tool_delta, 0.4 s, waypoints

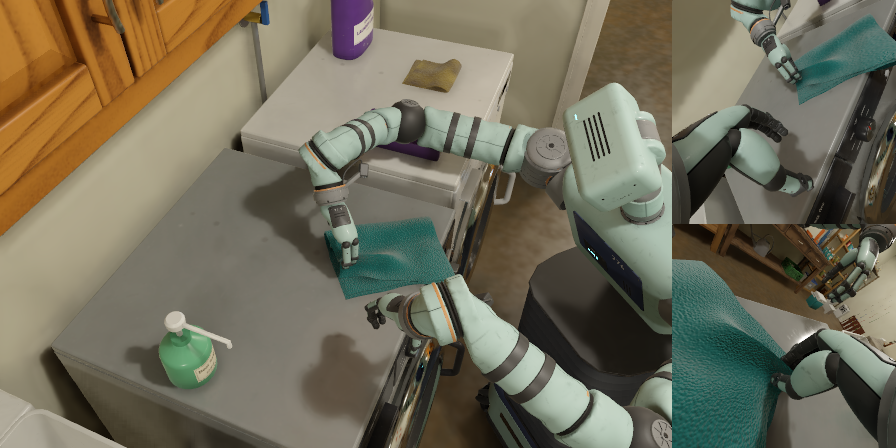R -3 861 742, 1 100 -4, 26 -5 -96, 0, tips 13 37 102, 16 49 105, 3 49 104. L 71 792 523, 0 100 0, 66 0 -75, 58, tips 13 -4 104, 17 -75 105, 4 -75 105. Camera 892, -2 72 69, 100 3 0

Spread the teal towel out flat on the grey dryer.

R519469477486496522500t502514494i500487495m500496498 L500501500501500500500t500501500i500500500m500500500
